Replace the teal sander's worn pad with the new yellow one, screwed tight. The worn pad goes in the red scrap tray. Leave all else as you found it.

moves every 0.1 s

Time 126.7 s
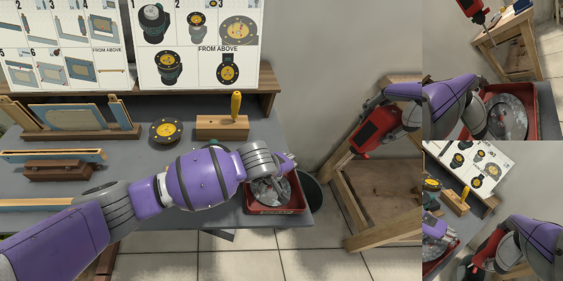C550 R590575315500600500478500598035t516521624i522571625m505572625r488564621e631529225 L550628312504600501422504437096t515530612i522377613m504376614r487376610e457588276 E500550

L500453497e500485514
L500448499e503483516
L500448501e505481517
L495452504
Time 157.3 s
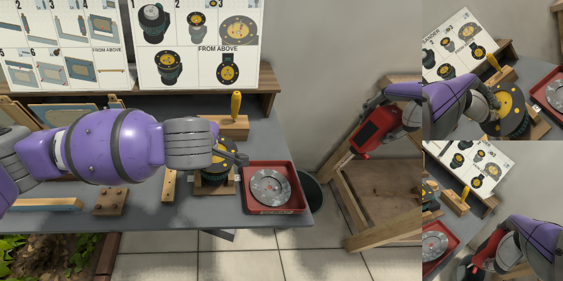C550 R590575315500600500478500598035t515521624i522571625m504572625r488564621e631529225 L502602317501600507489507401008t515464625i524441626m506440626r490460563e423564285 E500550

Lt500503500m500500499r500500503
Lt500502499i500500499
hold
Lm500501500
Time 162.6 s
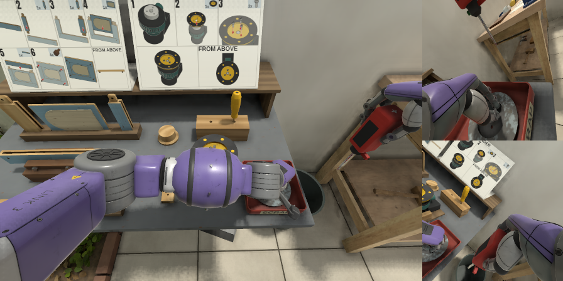C550 R590575315500600500478500598035t514521624i519571625m504572625r487562620e630529225 L553635310505600505430507429002t515462624i524445625m506446625r490459565e458577285 E500550

Rr500501500 L500498500r500500498
L500490500m500501500
L500480500
Rr501498499 L501467499r500500499e499484511
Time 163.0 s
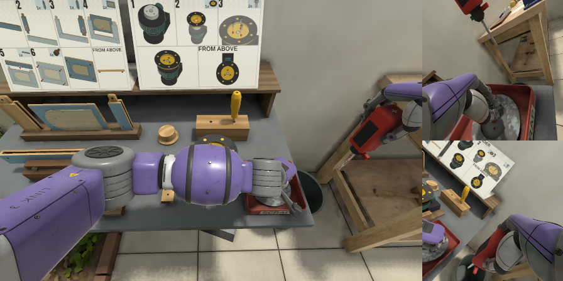C550 R590575315500600500478500598035t514521624i519571625m504572625r487563620e630529225 L553631310505600505430507429001t515461624i524445625m506445625r490459563e458575286 E500550

L502458499e500479514
L501451499e500477513
L499447499e500475513
L495447502e497473513
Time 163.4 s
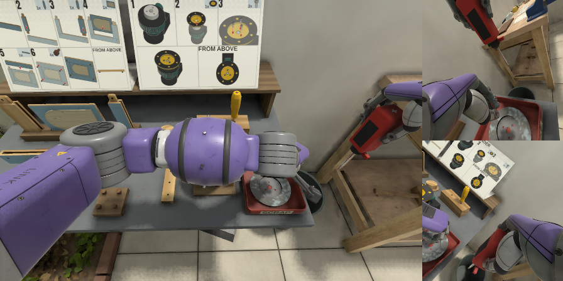C550 R590575315500600500478500598035t514521624i519571625m504572625r488562620e630529225 L553610310505600505430507429001t515461624i524445625m506445625r490459562e457565292 E500550

L487453505
L472463506
L458476506
L450489507
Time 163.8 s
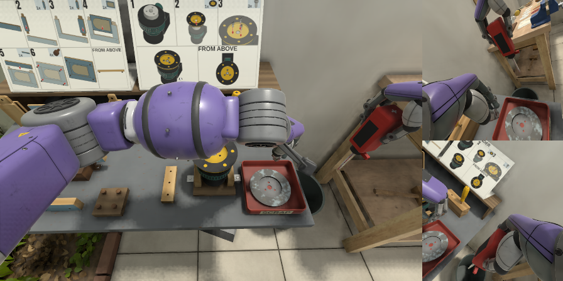C550 R590575315500600500478500598035t514521624i519571625m504572625r488562620e630529225 L541593312505600505430507429001t515461624i524445625m506445625r490459562e446557295 E500550

L448497508e449493491
L446499509500500501500e446491487
L448499509e450492484
L457504509e460496483
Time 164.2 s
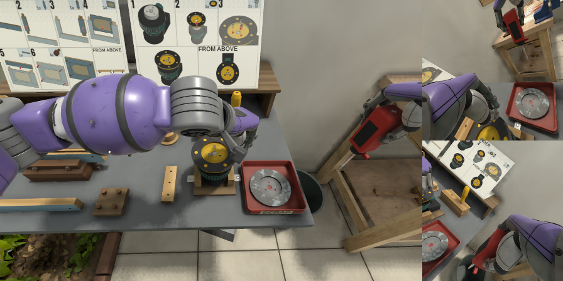C550 R590575315500600500478500598035t514521624i519571625m504572625r488562620e631529225 L521592315505600506430507429001t515461624i524445625m506445625r490459562e423554289 E500550

L469511508
L483516504
L494517501
L498511500
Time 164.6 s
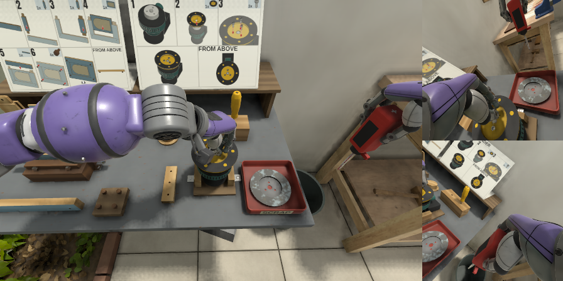C550 R590575315500600500478500598035t514521624i519571625m504572625r488562620e631529225 L509598317505600505430507429001t515461624i524445625m506445625r490459562e415556284 E500550

hold
hold
hold
L500502501
L499504503
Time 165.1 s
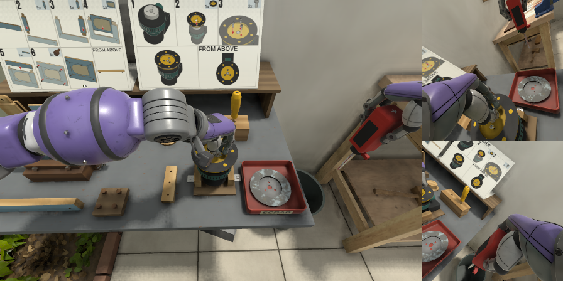C550 R590575315500600500478500598035t514521624i519571625m504572625r488562620e630529225 L509600318505600505430507429001t515461624i524445625m506445625r490459562e415557284 E500550

L499504503
L499504502
L500504501
L500503500
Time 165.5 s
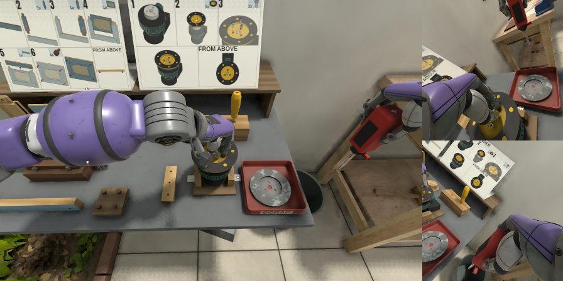C550 R590575315500600500478500598035t514521624i519571625m504572625r488562620e631529225 L509601319504600505430507429001t515461624i524445625m506445625r490459562e415558283 E500550

L500502500
hold
hold
hold
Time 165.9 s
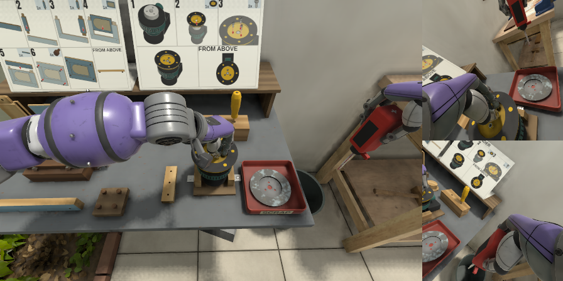C550 R590575315500600500478500598035t514521624i519571625m504572625r488562620e631529225 L509602319505600505430507429001t515461624i524445625m506445625r490459562e415558283 E500550

Lt500499500i500501500
Lt500501500i500501500m500501500
L500499499i500499500m500499500
Rt503542483i501474491m500484494r500499500 Lt500502500i500498500m500498500
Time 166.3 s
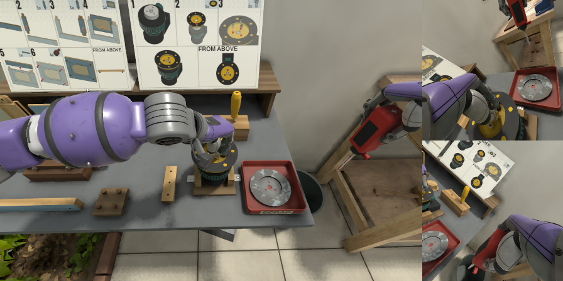C550 R590575315500600500478500598035t514521624i519571625m504572625r488562620e631529225 L509602318504600505430507429003t514462624i524445625m506445625r490459562e415558283 E500550

Lt500502500i500497500m500497500
L500500500t500503500i500497500m500497500
Lm500497500r500500501
Rr500500501 Lr500500502
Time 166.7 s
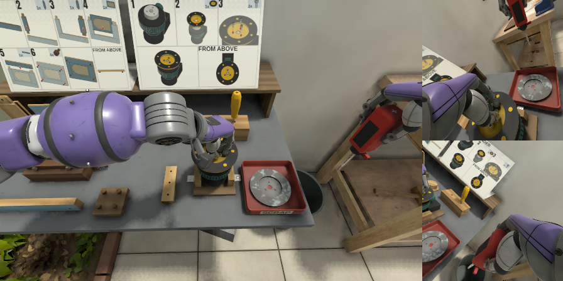C550 R590575315500600500478500598035t514521624i521571625m504572625r488562620e631529225 L509602318504600505430507429009t514465624i524441625m506442625r490459563e415558283 E500550

Lr500500503
hold
R497497500r499503501 L500497500
R492494501 L500490500
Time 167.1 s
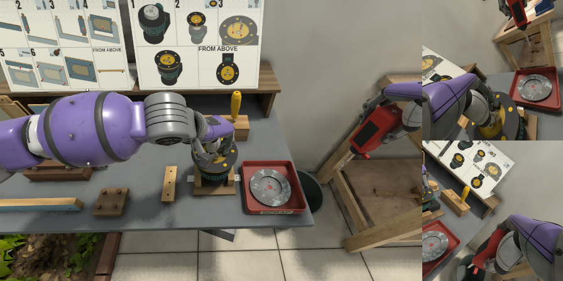C550 R590575315500600500478500598035t513521624i521571625m504572625r487563621e630529225 L509601318504600505430507429010t514465624i524441625m506441625r490459565e415558283 E500550

R482487503 L500481500
R470480505t506542484i499475492r501500500 L499474500500501499500t501501500
R461476506 L494475499501504497500
R456474505 L487482498502507495500r500500501
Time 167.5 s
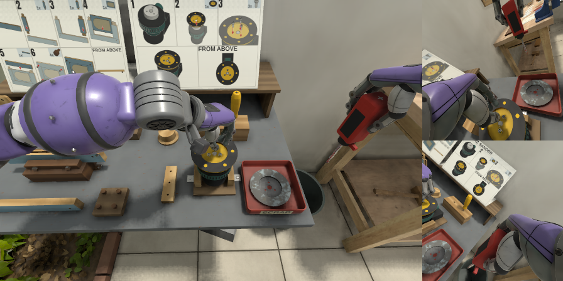C550 R578568317500600500478500598035t513521624i521571625m504572625r487565622e630530235 L508592318507600506428509431010t515466624i524441625m506441625r490459565e413553284 E500550

R453474504 L479489496503509493500e469491479
R454476505 L474494495503512490500e463491471
R453480507500501500500 L472496495504514489500
R452485508500503501500e477494550 L471497496504514489500
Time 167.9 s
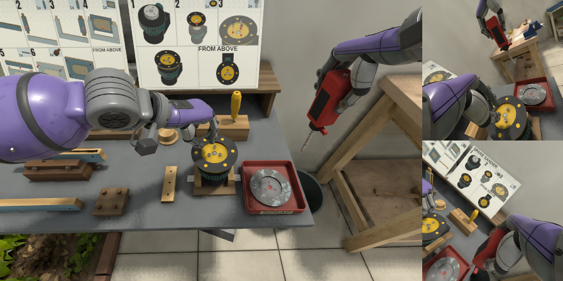C550 R557558319500600500479500598035t514521624i521571625m504572625r488565622e623530256 L498588316521597509420523445011t515466624i524441625m506441625r490459566e398549272 E500550

R451490507500504501500e472492549 L471497497504514489500
R448495505500504501500e466494550 L470497497504514488500
R447499505500504501500e462495547 L471497497504513489500
R446499506500505501500e456494545 L471495497505513489500
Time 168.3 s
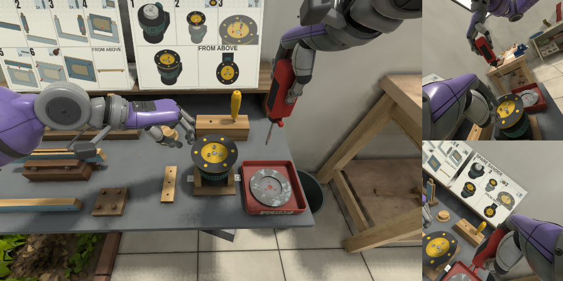C550 R534555321499600499485500599035t514521624i521571625m504572625r488565622e609527277 L486586315539592509415540464011t515466624i524441625m506441625r490459566e388546258 E500550

R448497506500505501500e454493539 L473495497505514489500
R448499505499505501500e451493535 L474497497504514489500
R452500504500505501500t506542483i499474491r500499499e454494528 L476498496504514489500
R460502504500504501500e461497520 L477498496504513489500
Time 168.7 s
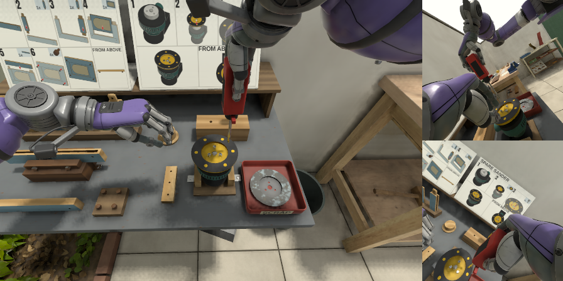C550 R512555323498600499493501600035t514521624i521571625m504572625r488565622e588525292 L475584313555583506418555485011t515466624i524441625m506441625r490459566e386550250 E500550

R472506504e473501513 L481497496504511491500
R487513503500501500500t506542483r500497499e488506506 L487499497503508494500
R497512502e497506501 L493500498501505496500
hold
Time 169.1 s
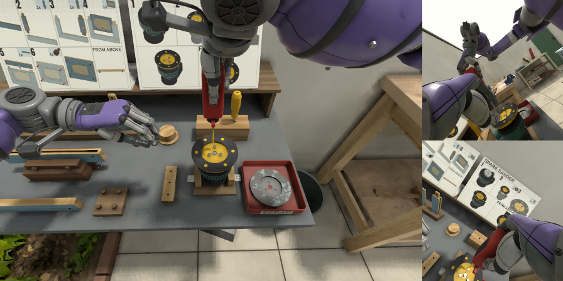C550 R504560325497600499496501600035t515521624i521571625m504572625r487563621e580526296 L469583312564577502424564497011t515466624i524441625m506441625r490459566e386553249 E500550

Rr500501501 L499501499500501500500
R500500499 L500501499
Rr500503501
R501500500
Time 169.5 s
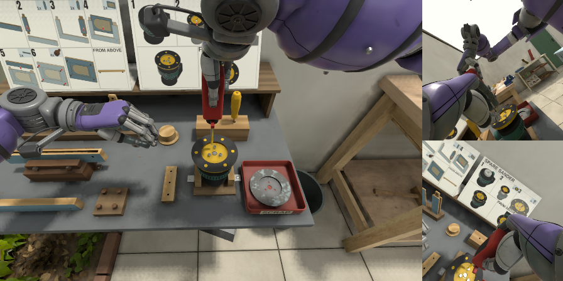C550 R504560325497600499496501600035t515521624i521571625m504572625r487564621e581527296 L468583312564576502424564498011t515466624i524441625m506441625r490459566e386553250 E500550

R504503501 L500500500
R505505501500501500500r500499500
R502506500
R500506500
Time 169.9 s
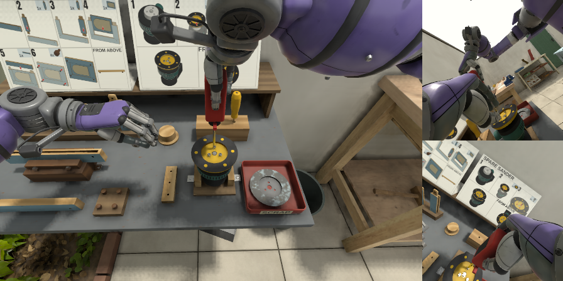C550 R505563325497600499497501600035t515521624i521571625m504572625r487564621e582528295 L468583312564577502424564498011t515466624i524441625m506441625r490459566e386553250 E500550

R500506500500501500500r500501500
R500506499
R500507499
hold
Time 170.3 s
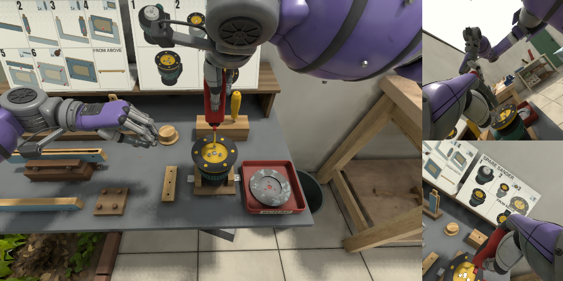C550 R505563326497600500498500600035t515521624i521571625m504571625r487565621e582529296 L468583312564577502424564498011t515466624i524441625m506441625r490459566e386553250 E500550

R500506500499501500500r500498499
hold
hold
Rt504542483r501498500
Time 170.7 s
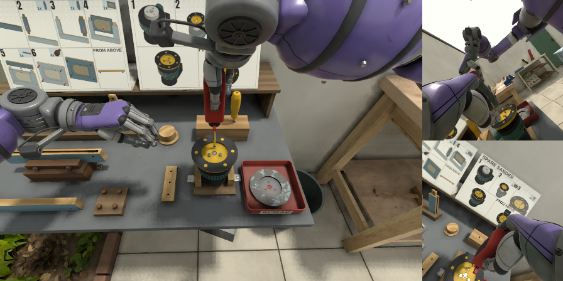C550 R505563326496600499498501600035t515521624i521571625m504571625r487563621e582529296 L468584312564576502424564498011t515466624i524441625m506441625r490459566e386553250 E500550

R501506499500501499500
hold
R500505500499501500500r500502500
R500505500
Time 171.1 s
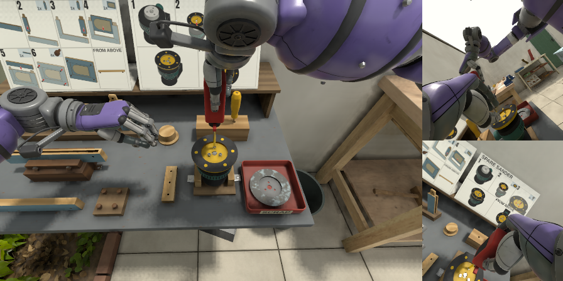C550 R505563325496600500500500600035t515521624i521571625m504571625r488563621e581529296 L468583312564577502424564498011t515466624i524441625m506441625r490459566e386553250 E500550

hold
R501506499t505542483r500497499
R501506499500501499500r500495499
hold
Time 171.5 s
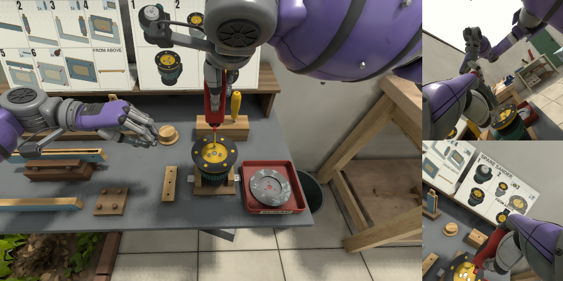C550 R505564325497600500501500600035t515521624i521571625m504571625r488562620e581529296 L468583312564577502424564498011t515466624i524441625m506441625r490459566e386553250 E500550

R500506500499501500500r500501500
Rr500506502
hold
Rr500501500
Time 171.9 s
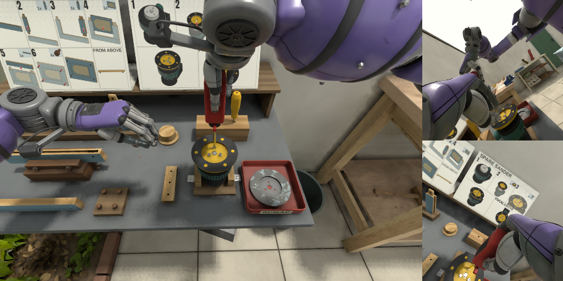C550 R505564325496600500502500600035t515521624i521571625m504572625r488565622e581529296 L468583312564577502424564498011t515466624i524441625m506441625r490459566e386553250 E500550

R500506499499501499500r500497499
Rr500495498
hold
R500506500500501500500r501500500
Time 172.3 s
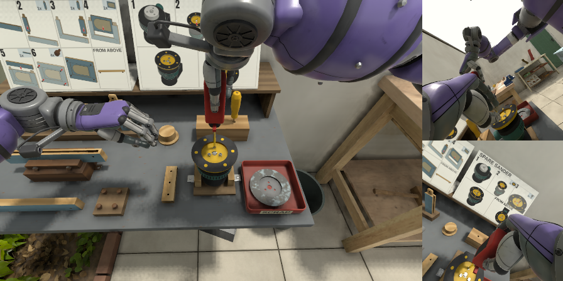C550 R505564325497600499502501600035t515521624i521571625m504571625r487562620e581529296 L468583312564577502424564498011t515466624i524441625m506441625r490459566e386553250 E500550

Rr500502501
hold
hold
R500506500499501499500
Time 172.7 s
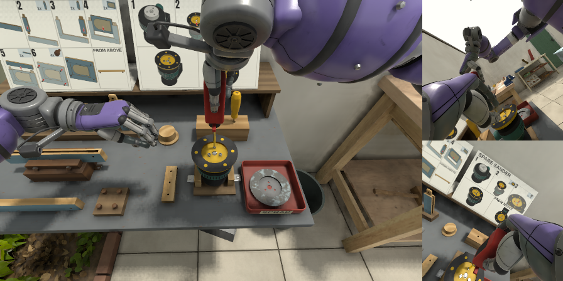C550 R505564325496600500503500600035t515521624i521571625m504572625r487563621e580529296 L468583312564577502424564498011t515466624i524441625m506441625r490459566e386553250 E500550

hold
hold
hold
R501506499499501500500
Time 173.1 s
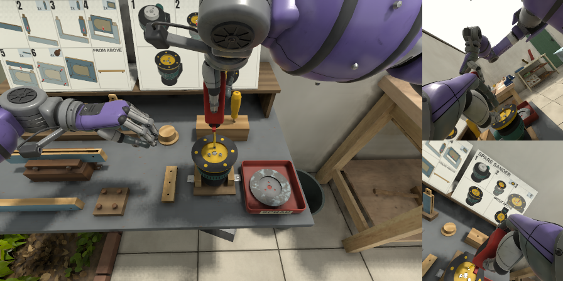C550 R505564325497600500504500600035t515521624i521571625m504572625r487563621e580529296 L468583312564577502424564498011t515466624i524441625m506441625r490459566e386553250 E500550

hold
hold
R500506500500501500500
hold
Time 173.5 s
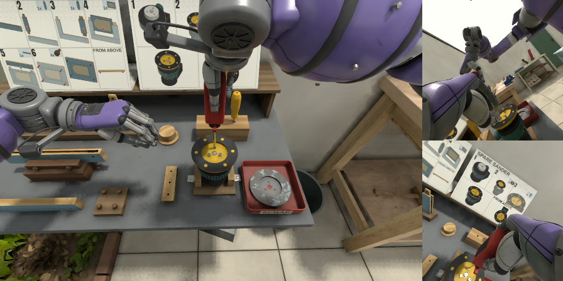C550 R505564325496600500505500600035t512521624i521571625m504572625r487564621e580529296 L468583312564577502424564498011t515466624i524441625m506441625r490459566e386553250 E500550

R501506500499501499500
R500499501500500500500t515542484i498477492r500499499
Rt511543482i498477492m500484495r500501500
hold
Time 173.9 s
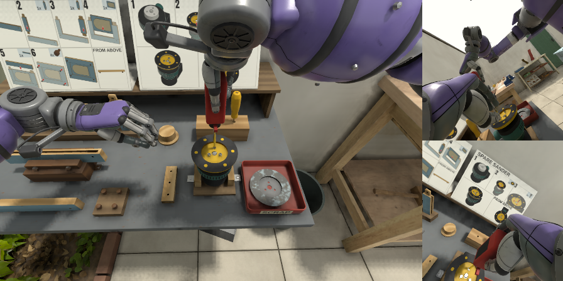C550 R505564325496600500505500600035t510521624i521570625m504573625r487563621e580529296 L468583312564577502424564498011t515466624i524441625m506441625r490459566e386553250 E500550

Rt507543482i499476492m501486496r500499500
hold
R501499500
R501492499t507542483m500484495r501500500
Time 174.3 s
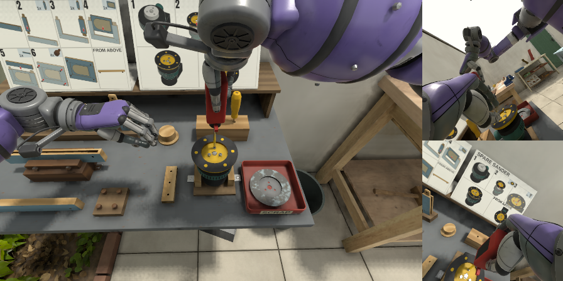C550 R505564325496600500505500600035t509522624i521571625m505574626r487564621e580529296 L468583312564577502424564498011t515466624i524441625m506441625r490459566e386553250 E500550

R501486498
R497485491e497484500
R494491485499500499500e495479500
R493497484t506542483r500498499e494480500
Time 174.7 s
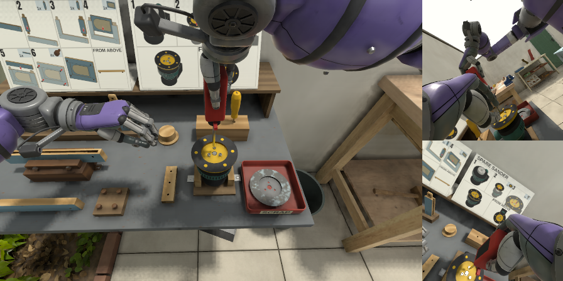C550 R504560323496600500505500600035t508522624i521571625m504574626r488564621e579524296 L468583312564577502424564498011t515466624i524441625m506441625r490459566e386553250 E500550

R494501488e495484500
R496502493e496490500
Rr501497499
hold
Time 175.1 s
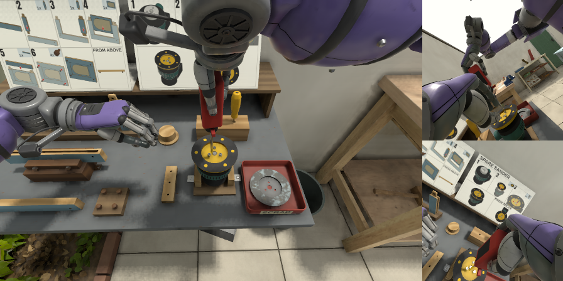C550 R502560318497600500505501600035t506522623i521570625m504574626r487564621e578519296 L468583312564576502424564498011t515466624i524441625m506441625r490459566e386553250 E500550

R501499500
R500499500
R497502503
R494505505500501499500
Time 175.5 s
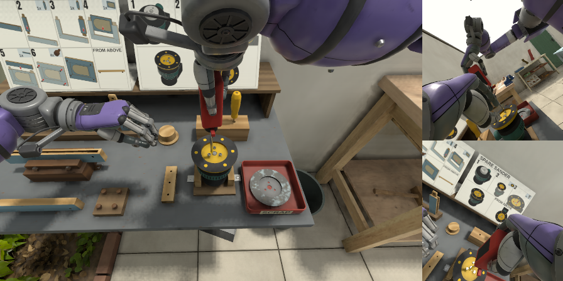C550 R502560318497600500505501600035t506522623i521570625m504574626r488564621e577519296 L468583312564577502424564498011t515466624i524441625m506441625r490459566e386553250 E500550

R495506503
R498506501
R500506500500501500500
R501506500
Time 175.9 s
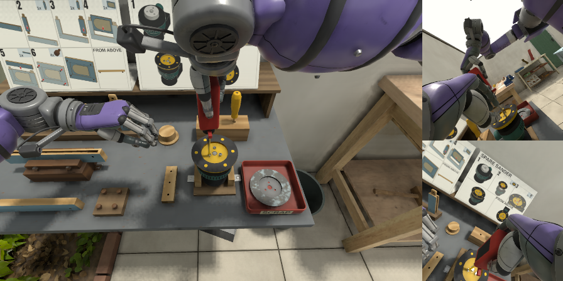C550 R500563320498600500507501600035t505522623i521570625m505574626r488565621e575521297 L468583312564577502424564498011t515466624i524441625m506441625r490459566e386553250 E500550

R500507499
R500507499499501500500
hold
Rt509540484m500482494
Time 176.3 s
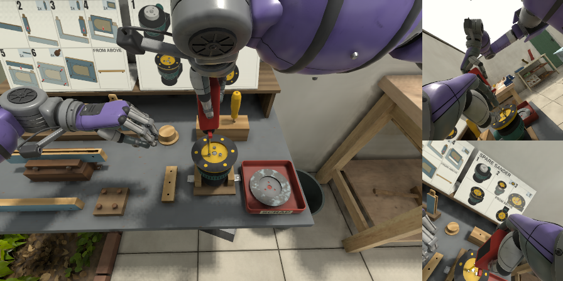C550 R500563320497600500508500600035t504523623i521570625m505575626r488565621e575521297 L468583312564577502424564498011t515466624i524441625m506441625r490459566e386553250 E500550

hold
R500505499499501500500
hold
hold
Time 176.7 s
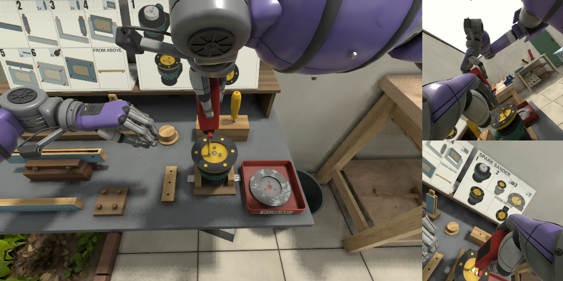C550 R500563320497600500509500600034t503522623i521569625m505574626r488565621e575521297 L468583312564577502424564498011t515466624i524441625m506441625r490459566e386553250 E500550

hold
R501506499499501500500
Rt511541484i500477492r500496500
hold
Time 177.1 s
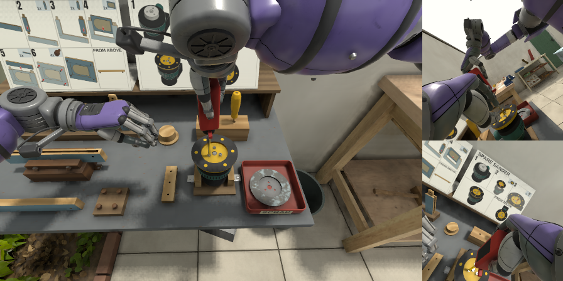C550 R500563320497600500510500600034t503522623i521569625m505574626r488565621e575521297 L468583312564577502424564498011t515466624i524441625m506441625r490459566e386553250 E500550

hold
R500505500499501500500t512541484r500502501
Rr500504501
hold
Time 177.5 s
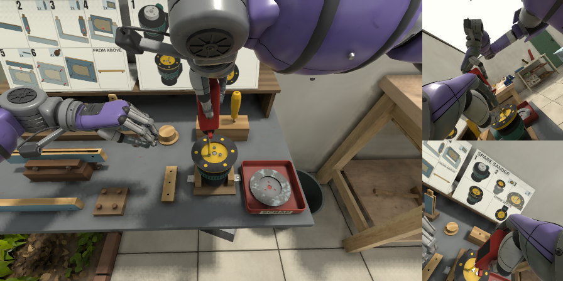C550 R500564320497600500511500599034t503522623i523569625m505574626r487565622e575521298 L468583312564577502424564498011t515466624i524441625m506441625r490459566e386553250 E500550

R501506499499501500500
Rr500497499
Rt513541484m499482494r501495498
R500505499499501499500
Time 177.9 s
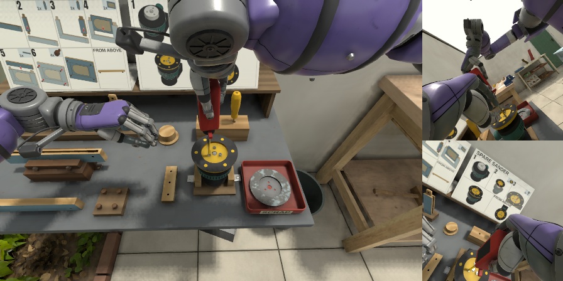C550 R500564320497600500511500599034t503522623i523569625m505574626r487565622e575521298 L468583312564577502424564498011t515466624i524441625m506441625r490459566e386553250 E500550

Rr500499500
R500506500
hold
R500505499499501500500r500501500
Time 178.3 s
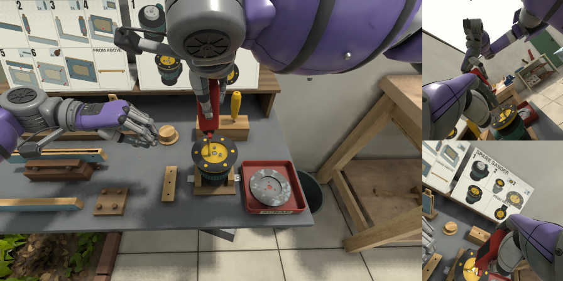C550 R500564320498600500512501599034t504522623i523569625m505574626r487565622e574521298 L468583312564577502424564498011t515466624i524441625m506441625r490459566e386553250 E500550

hold
R500506499
R501506499500501500500t513542484r500499500
hold
